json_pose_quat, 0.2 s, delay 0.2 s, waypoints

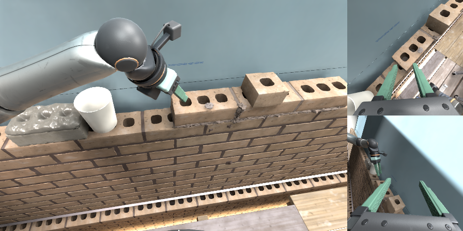R 327 -401 1260, 71 70 -7, 66 -62 43, 80. L 450 -64 1060, 41 -38 -82, -68 -73 0, 42. Camera 116 -11 1375, 64 -10 -76, -15 -99 0
{"right": {"position": [0.327, -0.401, 1.260], "rotation": [0.113, -0.597, -0.423, -0.672], "gripper": 0.080}, "left": {"position": [0.450, -0.064, 1.060], "rotation": [0.108, 0.889, -0.349, 0.276], "gripper": 0.042}}

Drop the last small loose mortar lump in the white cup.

{"right": {"position": [0.327, -0.402, 1.260], "rotation": [0.114, -0.597, -0.423, -0.672]}, "left": {"position": [0.441, -0.140, 1.046], "rotation": [0.117, 0.880, -0.371, 0.273]}}
